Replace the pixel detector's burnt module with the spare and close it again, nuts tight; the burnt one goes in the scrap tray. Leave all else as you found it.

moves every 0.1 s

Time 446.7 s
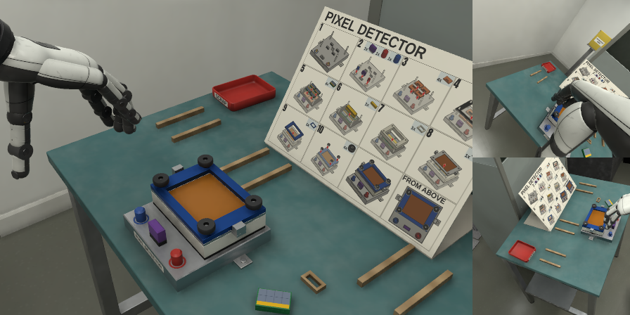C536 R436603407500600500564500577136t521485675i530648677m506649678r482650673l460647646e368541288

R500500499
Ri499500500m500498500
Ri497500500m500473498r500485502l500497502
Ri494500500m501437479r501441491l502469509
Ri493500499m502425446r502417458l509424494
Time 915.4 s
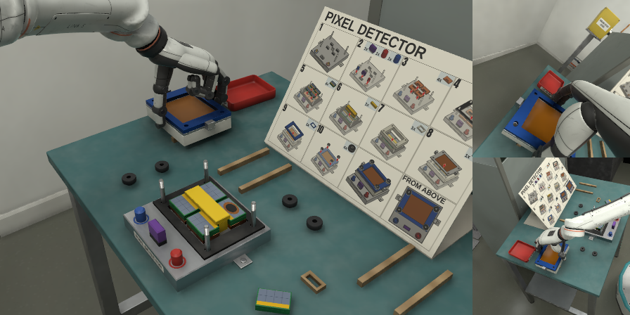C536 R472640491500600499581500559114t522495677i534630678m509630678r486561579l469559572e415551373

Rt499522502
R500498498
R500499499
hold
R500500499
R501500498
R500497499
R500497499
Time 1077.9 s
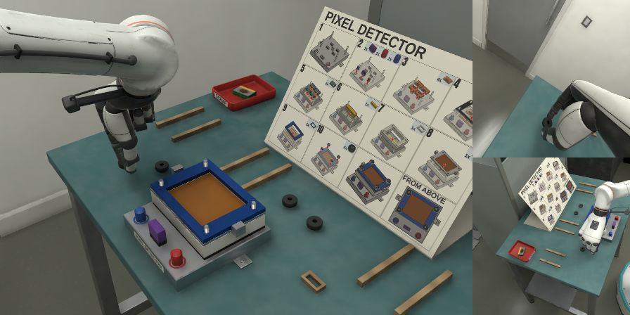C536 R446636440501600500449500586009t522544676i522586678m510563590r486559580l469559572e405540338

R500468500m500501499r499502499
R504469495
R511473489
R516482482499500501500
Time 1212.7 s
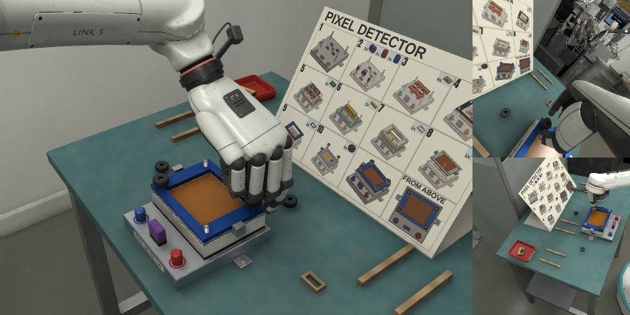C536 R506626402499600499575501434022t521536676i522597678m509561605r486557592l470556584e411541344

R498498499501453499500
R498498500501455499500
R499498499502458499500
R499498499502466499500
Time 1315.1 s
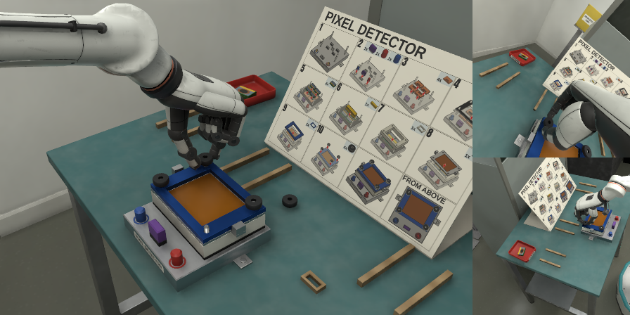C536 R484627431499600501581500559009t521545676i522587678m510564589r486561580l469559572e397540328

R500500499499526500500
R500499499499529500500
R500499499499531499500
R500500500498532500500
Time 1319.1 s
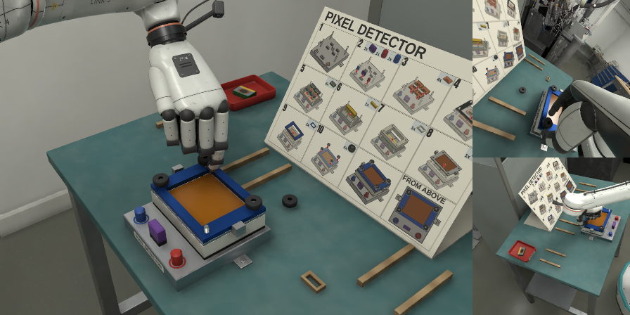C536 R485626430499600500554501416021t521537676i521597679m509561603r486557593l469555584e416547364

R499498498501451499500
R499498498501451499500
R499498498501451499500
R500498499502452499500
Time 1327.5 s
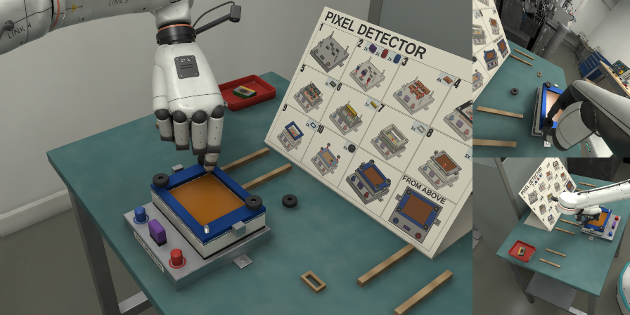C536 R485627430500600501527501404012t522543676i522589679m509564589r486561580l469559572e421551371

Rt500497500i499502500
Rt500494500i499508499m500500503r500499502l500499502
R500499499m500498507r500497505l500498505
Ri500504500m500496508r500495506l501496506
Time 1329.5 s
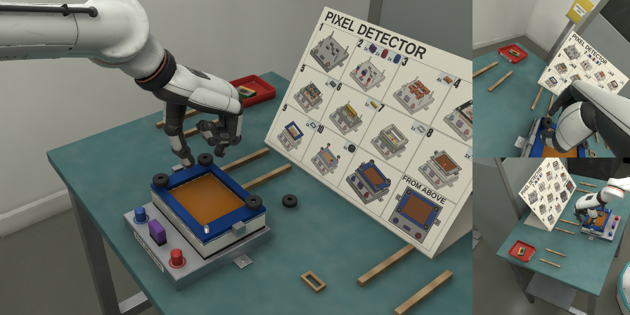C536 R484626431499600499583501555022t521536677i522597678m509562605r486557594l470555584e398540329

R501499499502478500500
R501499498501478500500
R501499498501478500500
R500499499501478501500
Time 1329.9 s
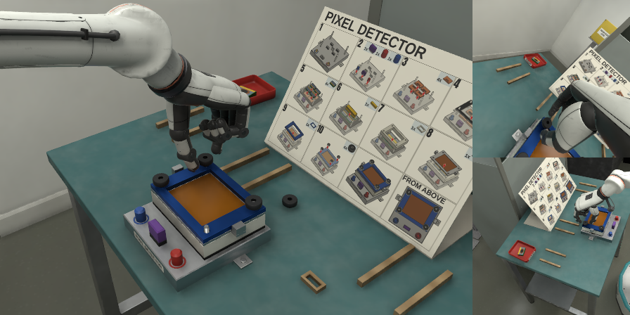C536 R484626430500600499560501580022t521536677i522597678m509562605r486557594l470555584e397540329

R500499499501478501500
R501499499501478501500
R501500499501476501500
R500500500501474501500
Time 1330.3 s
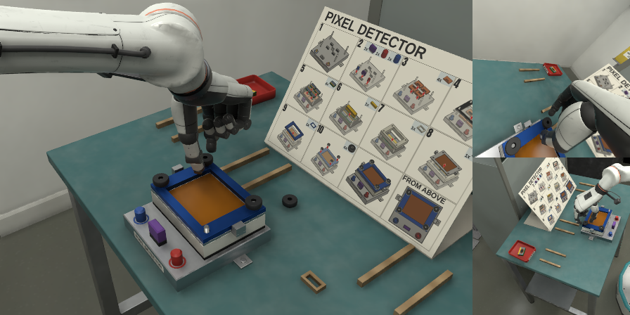C536 R484626430501600499528501596022t521536677i522597678m509562605r486557594l470555584e401540332

R500499500501473501500
R500499500501471501500
R500500499500467501500
R501500499500463501500
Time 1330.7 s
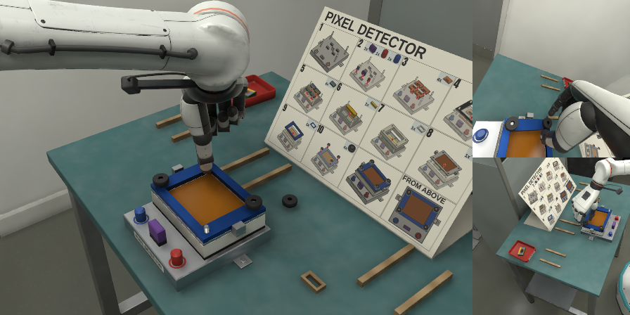C536 R484626430502600500481500598022t521536677i522597678m509562605r486557594l470555584e410541339

R501501500500466502500
R500503500500474502500
R499504500499484502500
R499502500499493502500
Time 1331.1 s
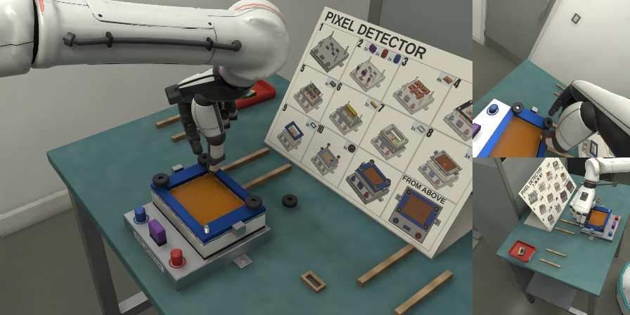C536 R484627430501600500449500586022t521536677i522597678m509562605r486557594l470555584e421543346

hold
hold
Rt500506500i500494500
hold
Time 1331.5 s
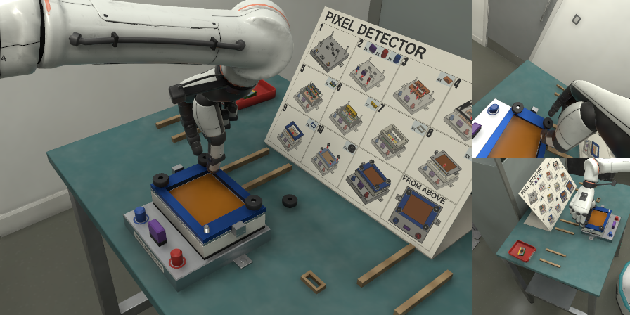C536 R484627430500600500449500586017t521539677i522594678m509562605r486557594l470555584e422544347

Rt500506500i500494500
Rt500505500i500494500
Rt500501500i500494500
Rt500502499i500498499
Rt500506498i500495498m500500499r500500499
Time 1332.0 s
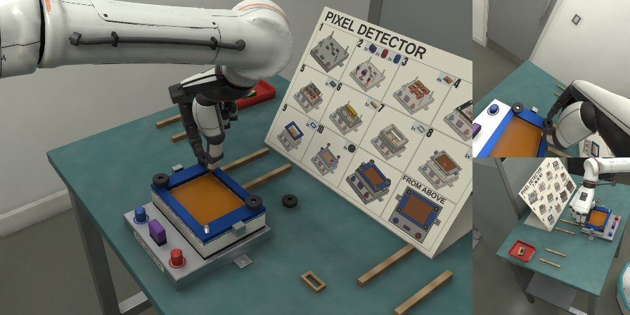C536 R484627430500600500449500586012t521542677i522589678m509562606r486557594l470555584e422544347

Rt501510497i501492497m500500495r500500496l500501497
Rt501512497i502490497r500500496l501500496
Rm500500495r500500496l501501496
R500498499500504500500m500500496r500500496l501501496
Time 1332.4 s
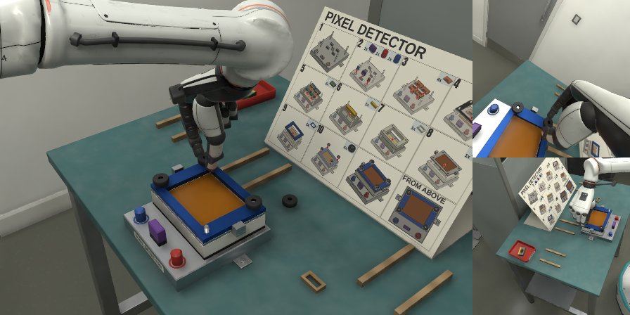C536 R484627430500600500450500586010t522544676i522588678m509562600r486557589l471556580e422544347

R500498498500510500500m500500496r500500496
R500499498500518499500m500500496r500501496l500501497
R500499498500526499500t501510498m500500496r500501496l500501497
R500499499500530499500m500500496r500501496l500501497
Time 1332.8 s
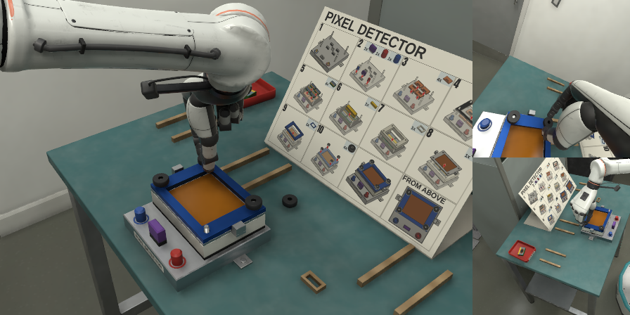C536 R484627430499600499473501596010t521544676i523588678m509562595r486557584l470558576e416542343

R500499499501532499500t502509498m500500496r499501497l500501497
R500499499501531499500m500501496r499501497
R500499499501531499500t503510497r499502498l499501498
R500499499500529498500
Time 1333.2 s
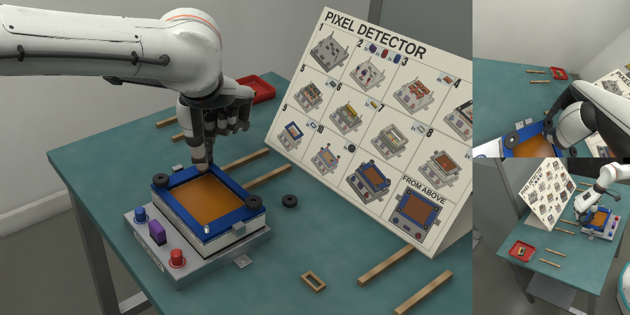C536 R484627430498600500526501597010t521544676i523588678m510563590r486559580l469559572e404540335

R499499498500527498500
R499499499500524499500m500501499r500502499
R499499499500523499500
R499499499499522499500
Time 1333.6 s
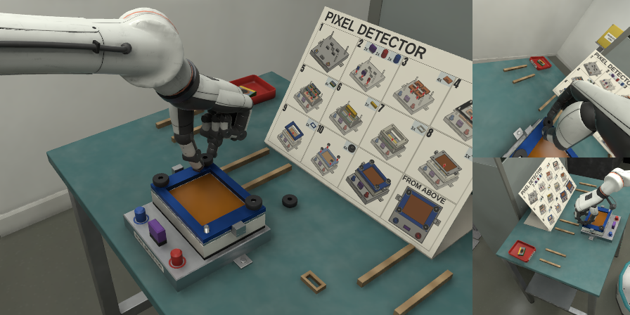C536 R484627430498600500556501583010t521545676i523588678m510564589r486561579l468559572e398540330

R500499499499521499500
R500499499499522499500
R499500499499523499500
R499500500499523499500
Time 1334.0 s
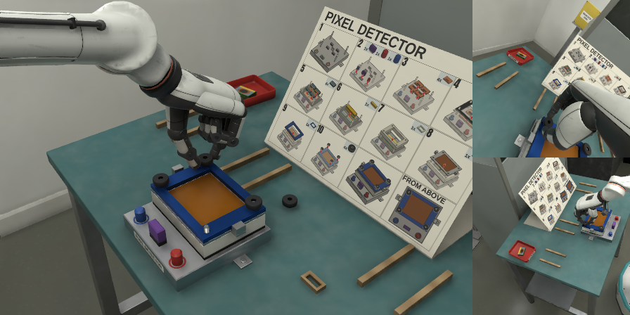C536 R484627430499600500583501556010t521545676i523588678m510564589r486561579l468559572e397540328

R499499499499526499500
R500499499499529499500
R500499499499530500500
R499499500499531500500
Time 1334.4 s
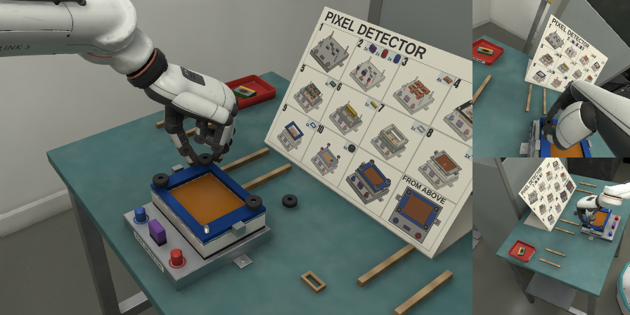C536 R484627430499600501599501516010t521545676i523588678m510564589r486561579l468559572e400540332

R499499500499532500500
R499499499498532500500
R500500499498532500500t503508498i501489497
R500500500499531500500
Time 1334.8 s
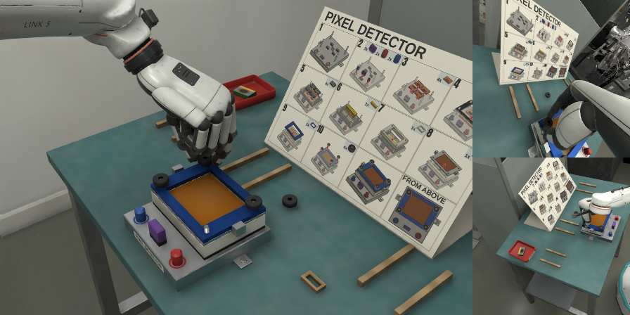C536 R485627430500600502596501473010t522545676i523588678m510564589r486561579l468559572e406541343

R500500500499531501500
R500500500499532501500
R500500500498532501500
R500500500499532501500
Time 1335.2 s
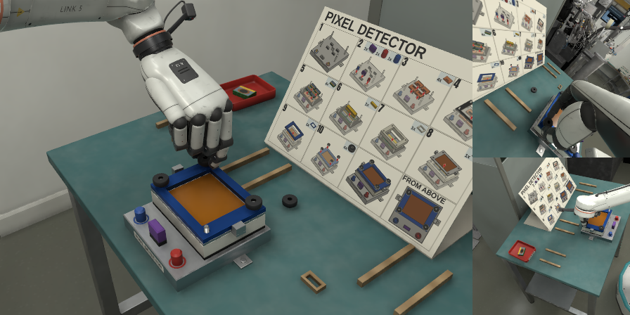C536 R485627430500600501568501427010t522545676i522588678m510564589r486561579l468559572e412544357

R501500500499532501500
R500500500499531501500
R500501500499526501500
R500500499500518501500
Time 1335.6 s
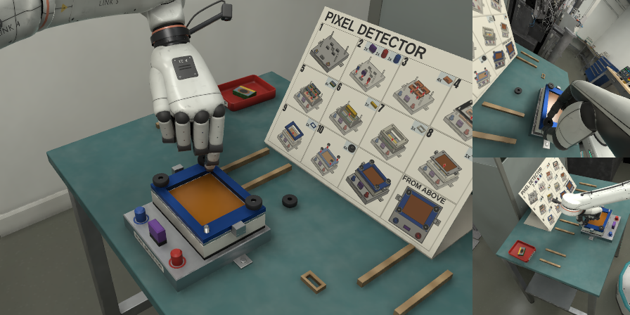C536 R485627430501600501533501405010t522545676i522588678m510564589r486561579l468559572e419550368

R500500499500510501500
hold
hold
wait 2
Rt501504499i500494499
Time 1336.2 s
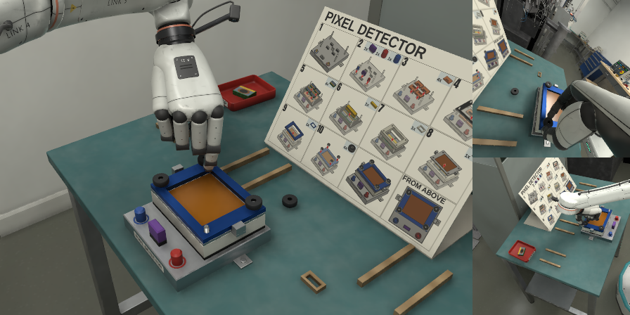C536 R485627430500600501527501404010t522545676i522588678m510564589r486561579l468559572e421551370

Rt500501500i500499500
Rt500499500i500501500
Rt500498500i500501500
Rt500498500i500502500
Rt500497500i500502500
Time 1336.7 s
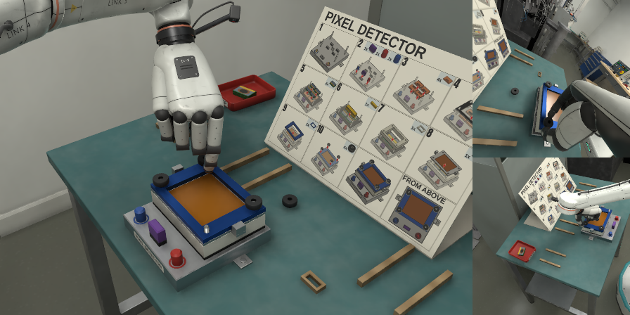C536 R485627430500600501527501404014t521543676i522591678m510564589r486561579l468559572e421551370

Rt500495500i500506499m500500503r500499502l500499502
Rt500495501m500498510r500497509l501497508
Rt500496500i499503500m500499507r500499507l501498505
Rt500498500m499499506r500499503l502497505
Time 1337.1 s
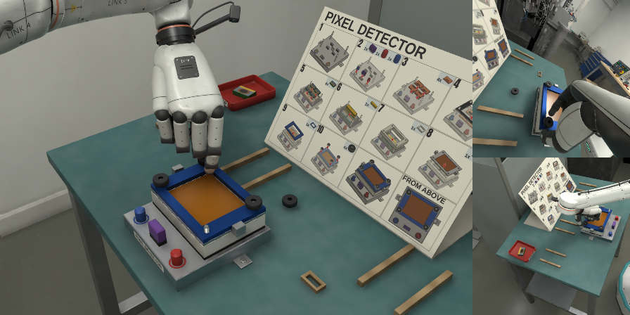C536 R485627430500600501527501404021t521537677i522596678m510563597r486559586l469557578e421551370

R500498499500497500500m499500503r500500503l501498504
R500495498500491500500m500500503r500501504
R499494498500481500500m500500503r500501504l501500503
R499496498500467500500m500500503r500500503
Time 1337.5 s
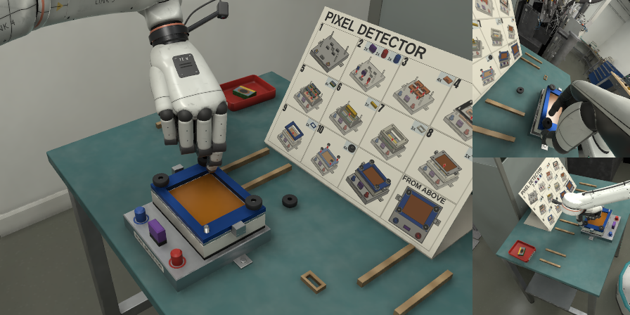C536 R485626430499600500548501412021t521537676i521597678m509562601r486559591l470555583e419549367

R500498498500457500500m500500503l500501502
R500498499501452499500m500500503r500499501
R500498499502452499500m500500503r500499501
R499498499502452499500m499500503r500499501
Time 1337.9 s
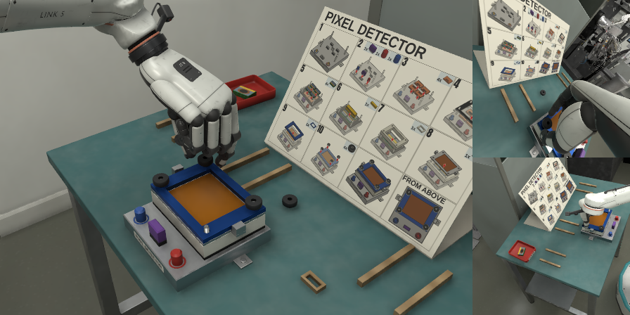C536 R485626430498600499594502466021t521537676i521597678m509562604r486558593l470555584e408542349

R499499498501452499500r500499501
R499499498502456499500
R500498498502461499500
R500498499502465499500
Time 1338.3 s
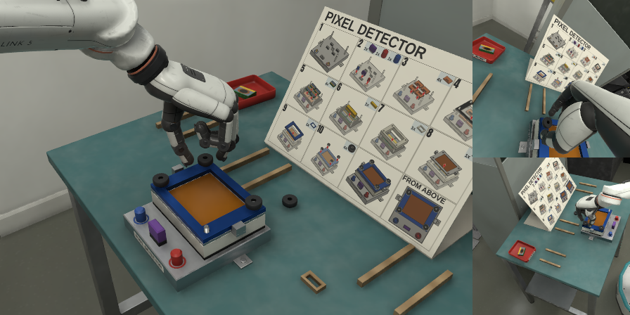C536 R484626430499600498596502529021t521537676i521597678m509561605r486557594l470555584e400540333

R500498499502470500500
R501498499502475500500
R501498499502478500500
R501499499502478500500
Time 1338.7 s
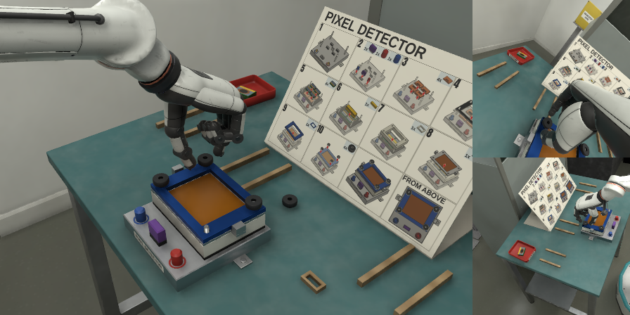C536 R484626430499600499577502564021t521537676i521597678m509561605r486557594l470555584e397540329

R501499499502478500500
R501499499501478500500
R501499499501478500500
R501499499501478500500
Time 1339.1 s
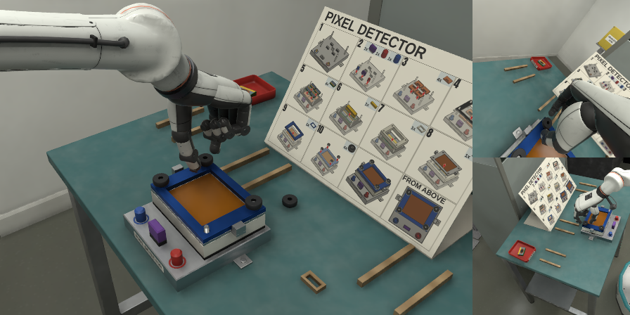C536 R484626430500600499551501586021t521537676i521597678m509561605r486557594l470555584e398540330

R501499499501478501500
R501500499501476501500
R500499500501474501500
R500499500501473501500
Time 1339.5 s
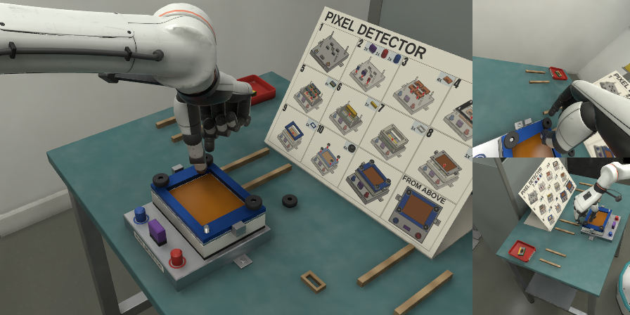C536 R484626430501600500516500599021t521537676i521597678m509561605r486557594l470555584e403540334

R501500499500471501500
R500500499500466501500
R500500499500462501500
R501501499500467502500
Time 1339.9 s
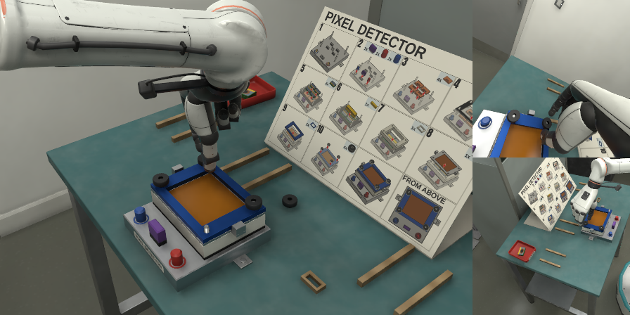C536 R484626430502600500471500596021t521537676i521597678m509561605r486557594l470555584e415541342

R501504500500476502500
R500504500499486502500
hold
hold
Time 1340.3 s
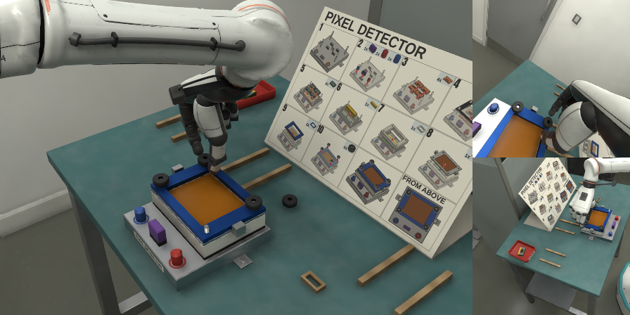C536 R484627430500600500449500586021t521537676i521597678m509561605r486557594l470555584e422544347

R500499499500500500500
Rt500504500i500495500
hold
R499499499t500504500i500495500
Rt500503500i500495500
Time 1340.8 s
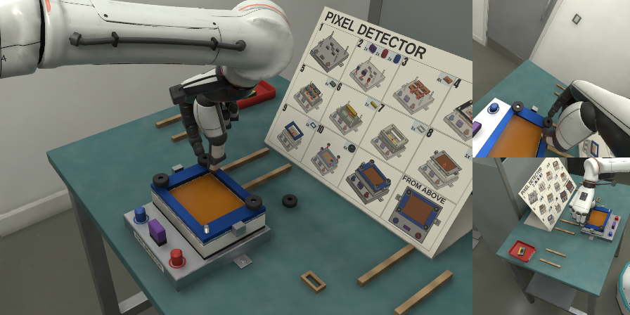C536 R485627430500600500449500586015t521541676i522592678m509561605r486557594l470555584e422544347

Rt500503500i500495500
Rt500503500i500497500
Rt500503500i500500499
Rt500499500i500496499
Rt501503499i501492498m500500498r500500499l500500499
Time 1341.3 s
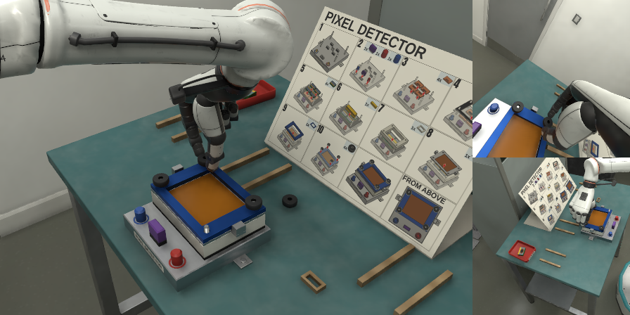C536 R484627430500600500449500586011t521543677i522590678m508562606r486557594l470555584e422544347

Rt500507498i501489498m500499495r500500496l501500496
Rt501509498i502488497r500500496l501501496
Rm500500495r500500496l501501496
R500499498500505500500i501489497m500500495r500500496l501501496
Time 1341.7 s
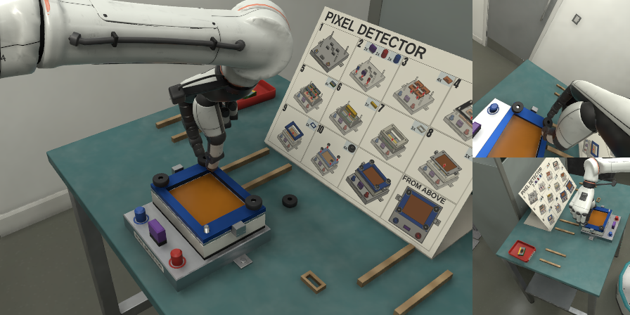C536 R484627430500600500449500586010t521544676i522588678m509561601r486557589l470556580e422544347

R500499498500512500500m500500496r500501496
R499499498500520500500m500500496r500501496l500501497
R499499499500527500500m500500496r500501496l500501497
R499499499500531499500m500500496r499501496l500501497
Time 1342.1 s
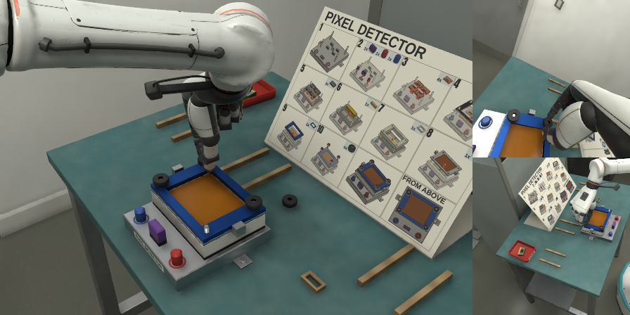C536 R484627430499600499470500595010t521544676i522588678m509562596r486558585l470557576e415542342

R499499498501532499500m500500496r499501496l500501497
R499499498501531499500
R499499498500531499500m500501497r500502498l500501499
R499500498500529499500
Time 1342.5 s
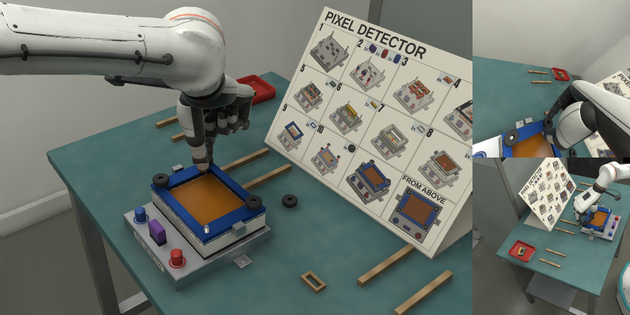C536 R484627430499600499523501597010t520544676i522588678m509562591r486559580l469559573e404540335

R499500498500526499500
R499500498500524499500
R499500498500523499500
R499500498500522499500
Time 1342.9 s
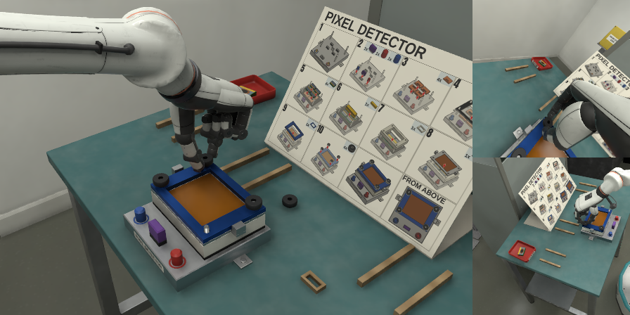C536 R484627430498600500554501584010t520544676i522588678m509563589r486560580l469559572e398540330

R499500499499521499500
R499500499499522499500
R499500499499523499500
R499500499499524499500
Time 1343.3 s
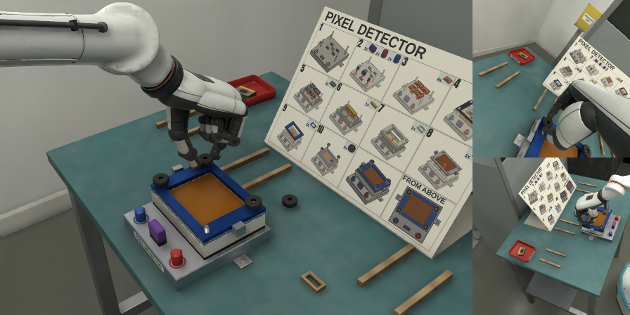C536 R485627430499600500581501558010t521544676i522588678m509563589r486560580l469559572e397540328

R499500499499526500500
R499500499499528500500
R500500499499530499500
R500500499499531499500
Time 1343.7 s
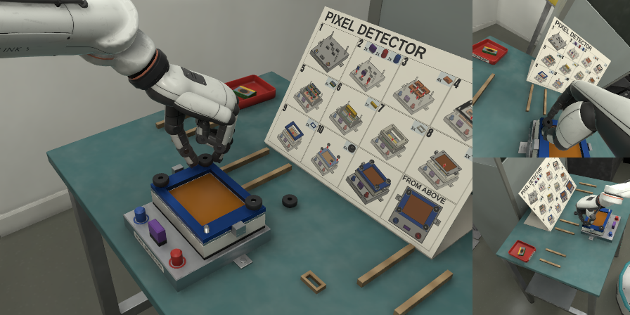C536 R485627430499600501598501520010t521544676i522588678m509563589r486560580l469559572e400540332

R500500500499532500500
R500500500499532500500
R500500500499532500500
R500500500499532501500
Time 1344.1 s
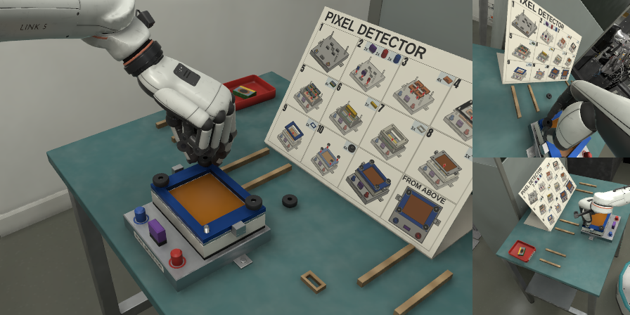C536 R485627430500600502598500478010t520544676i522587678m509563589r486560580l469559572e406541343

R500500501499532501500
R500500500499532501500t503509498i501491497m500501500r499501499
R500501500499532501500
R500501500499532501500
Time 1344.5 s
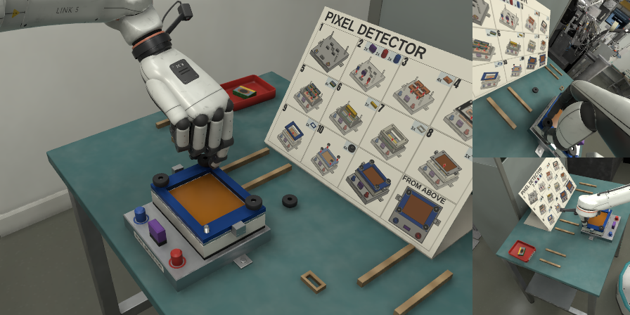C536 R485627430500600502572501430010t520544676i522588678m509564589r485561579l469559572e412544357

R500500500499532501500
R500500500499531501500
R500501500499526501500
R501501499499518501500t504508498
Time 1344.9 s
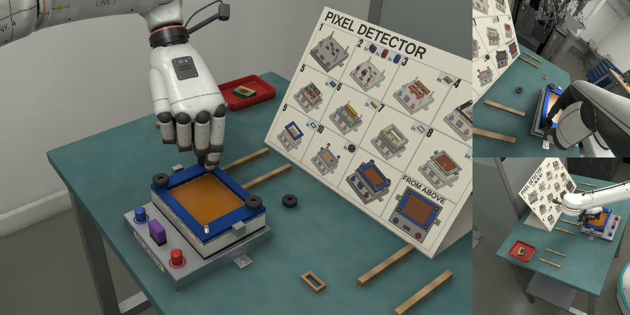C536 R485627430500600501535501406010t520544676i522588678m509564589r485561579l469559572e419550368

R501500499500510501500
hold
R500500499500500500500
hold
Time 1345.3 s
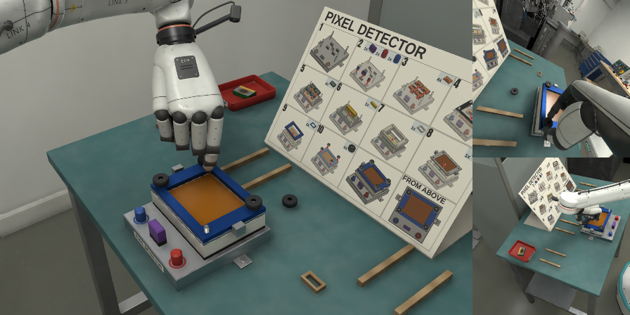C536 R485627430499600501527501404010t521544676i522588678m509564589r485561579l469559572e421551370

hold
Rt502504499i501495499
Rt499500500i500499500
Rt500499500i500501500
Rt500498500i500502500
Rt501498500i500502500
Rt501497500i500503500
Rt500495500i499506500m500498504r500498505l501497503
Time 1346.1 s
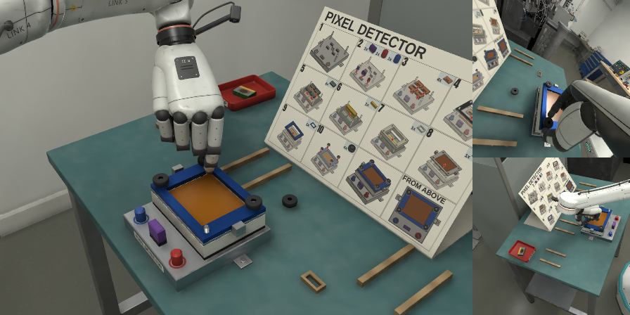C536 R485627430500600501527501404016t521540676i522592678m509564589r485561580l469559572e421551370

Rt500496500m500496506l501496505
Rm500500508r501496506l501498507
Ri500501500m500500505r500499507l500499505
R500498499500496500500m500500503r500499506
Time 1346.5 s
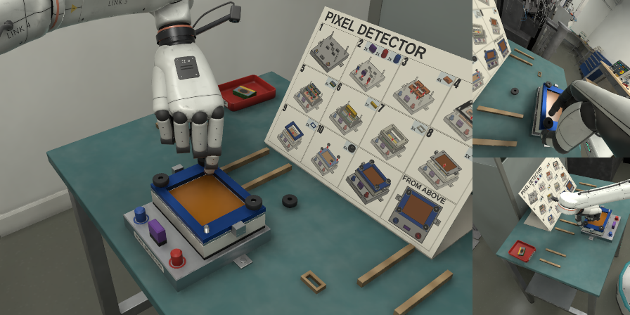C536 R485627430500600501527501404021t521537676i521597678m509562597r486557587l469556580e421551370

R499495499500490500500m500500503r500501505l500500502
R499494498500480500500m500500503r500500503l501500502
R500495498500466500500m500500503r500500503l501500502
R500498498500456499500m499500503l501500503
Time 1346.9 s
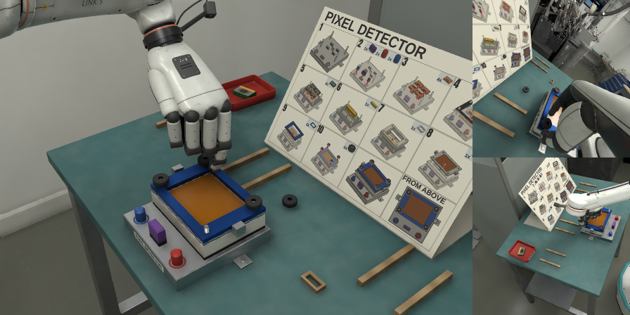C536 R485626430499600500556501417021t521537676i521597678m509561601r486557593l470555582e416547363

R499498499501452499500m499500503
R499498499501451499500m500500503
R499498499502451499500m500501503
R499498499502453499500
